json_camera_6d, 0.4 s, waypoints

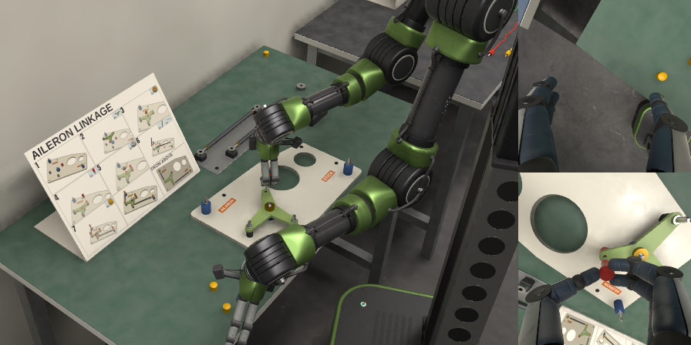R 19 15 1777, -1 77 64, 16 64 -76, 9, tips 0 -14 129, 12 13 130, -12 12 130. L -44 304 1409, -30 82 49, 7 -49 87, 126, tips 0 75 145, 12 -74 147, -12 -74 147. Base. Camera 1270, 2 -75 -66
{"right": {"position": [0.019, 0.015, 1.777], "rotation": [0.988, -0.092, 0.128, 0.157, 0.635, -0.756], "gripper": 0.009, "thumb": [0.000, -0.014, 0.129], "index": [0.012, 0.013, 0.130], "middle": [-0.012, 0.012, 0.130]}, "left": {"position": [-0.044, 0.304, 1.409], "rotation": [-0.950, -0.297, -0.094, 0.068, -0.493, 0.867], "gripper": 0.126, "thumb": [0.000, 0.075, 0.145], "index": [0.012, -0.074, 0.147], "middle": [-0.012, -0.074, 0.147]}, "base": [0.000, 0.000, 0.000]}

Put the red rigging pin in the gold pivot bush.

{"right": {"position": [0.017, 0.016, 1.775], "rotation": [0.987, -0.088, 0.135, 0.160, 0.634, -0.757], "gripper": 0.000, "thumb": [0.000, -0.007, 0.126], "index": [0.012, 0.007, 0.127], "middle": [-0.012, 0.008, 0.128]}, "left": {"position": [-0.044, 0.304, 1.409], "rotation": [-0.950, -0.297, -0.094, 0.068, -0.493, 0.867], "gripper": 0.126, "thumb": [0.000, 0.075, 0.145], "index": [0.012, -0.074, 0.147], "middle": [-0.012, -0.074, 0.147]}, "base": [0.000, 0.000, 0.000]}
